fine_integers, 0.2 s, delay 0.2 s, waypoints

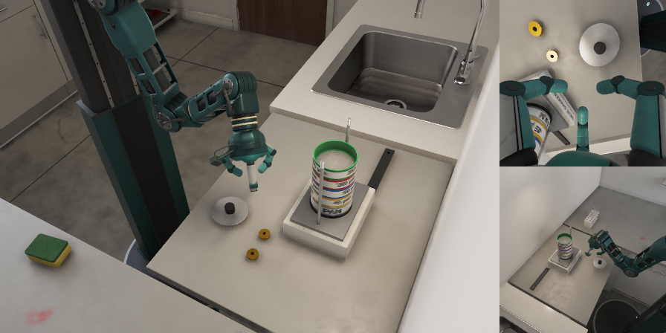R 444 63 133, 2 0 -100, -83 56 -1, 48, tips 0 -34 139, 27 16 137, -28 16 137. Base. Camera 1045 -403 932, -56 43 -71, 66 75 -7
44403,6314,13319,-14641,27616,-74,4822,0,-3385,13867,2721,1571,13671,-2768,1598,13675,0,0,0

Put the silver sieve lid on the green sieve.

41080,2578,5319,-14321,27954,33,4800,0,-3167,13700,2835,1579,13656,-2765,1596,13570,81,0,0
